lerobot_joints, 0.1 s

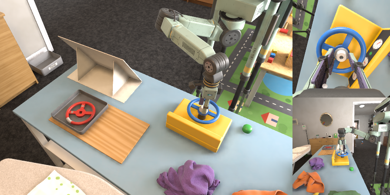R joints 39 109 -83 114 -70 88 131, 633 151 124, 0 0 -100, 82 57 0, 40. Torso joints 613. Base. Camera 1266 413 890, -48 -48 -74, -69 72 -2
{"j1.pos": 39.3, "j2.pos": 108.6, "j3.pos": -83.5, "j4.pos": 114.0, "j5.pos": -70.3, "j6.pos": 88.4, "j7.pos": 131.0, "grip.pos": 33, "t1.pos": 612.8, "forward.pos": 0.0, "left.pos": 0.0, "turn_left.pos": 0.0}

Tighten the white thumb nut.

{"j1.pos": 38.8, "j2.pos": 105.5, "j3.pos": -81.6, "j4.pos": 114.1, "j5.pos": -72.4, "j6.pos": 91.4, "j7.pos": 102.7, "grip.pos": 33, "t1.pos": 612.9, "forward.pos": 0.0, "left.pos": -0.1, "turn_left.pos": 0.0}
